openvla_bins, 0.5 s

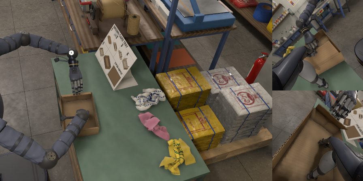R -348 198 1735, -11 66 74, -15 -75 65, 96, tips 15 -13 122, 21 106 124, 4 107 125, -13 107 122, -28 105 102. L -404 -18 1812, -6 80 59, -28 -58 76, 96, tips 15 12 123, 21 -106 124, 4 -103 126, -12 -107 121, -28 -105 102. Base. Camera 2270, 11 -69 -72

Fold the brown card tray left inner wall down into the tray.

128 128 128 128 128 128 255 128 128 128 128 128 128 128 128 128 128 128 128 128 128 128 128 152 136 128 128 128 254 128 128 128 128 128 128 129 126 127 128 128 128 128 128 128 128 128 128
